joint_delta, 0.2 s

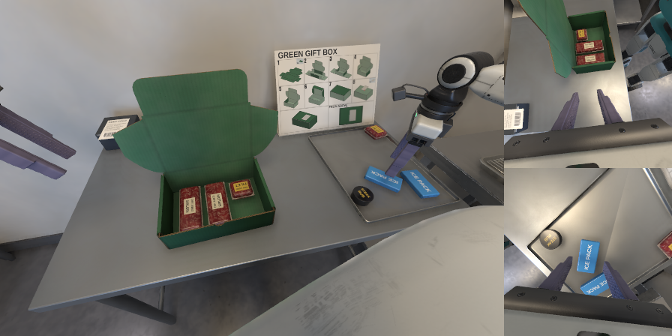R joints 98 101 -98 97 89 -90 -31, 309 -587 81, 0 0 -100, 46 -89 0, 74. L joints 111 36 -105 68 130 -86 -72, 542 168 227, -9 -42 -91, -98 21 0, 44. Torso joints 374. Base. Head -27 47. Camera 141 -36 492, 61 -31 -73, -46 -89 0

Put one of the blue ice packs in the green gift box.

R491499489499499520500500 L500499500500500500500500 B500500500
